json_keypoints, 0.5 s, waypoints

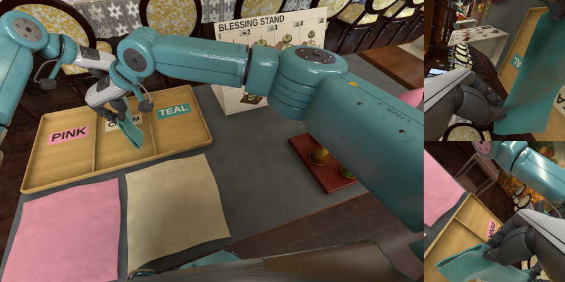R 512 196 154, 18 12 -98, 3 99 13, 0, tips 14 37 125, 21 52 126, 5 51 126. L 681 228 154, 43 8 -90, -20 98 -1, 0, tips 16 -37 125, 23 -51 126, 4 -49 126. Base. Head -8 55. Camera 157 -10 507, 57 -8 -82, -14 -99 0
{"right": {"points": [490.6, 182.2, 271.2, 511.5, 186.6, 152.7, 512.1, 206.4, 155.2], "thumb": [14.3, 36.9, 125.2], "index": [20.9, 52.0, 126.1], "middle": [4.6, 51.2, 125.8]}, "left": {"points": [629.4, 218.6, 261.9, 678.9, 238.1, 153.8, 682.8, 218.4, 154.0], "thumb": [16.0, -36.7, 125.3], "index": [23.3, -50.7, 125.8], "middle": [4.5, -48.6, 125.7]}, "base": [0.0, 0.0, 0.000], "head": [-0.139, 0.961]}

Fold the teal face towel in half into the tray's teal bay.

{"right": {"points": [491.4, 173.7, 250.9, 512.3, 178.1, 132.4, 512.8, 198.0, 134.9], "thumb": [17.8, 64.5, 113.9], "index": [19.4, 33.4, 118.3], "middle": [4.7, 42.2, 121.4]}, "left": {"points": [631.5, 208.8, 240.7, 681.2, 229.2, 132.9, 685.1, 209.6, 132.8], "thumb": [18.0, -64.5, 113.5], "index": [18.9, -33.6, 118.2], "middle": [4.9, -39.6, 120.7]}, "base": [0.0, -0.1, 0.000]}
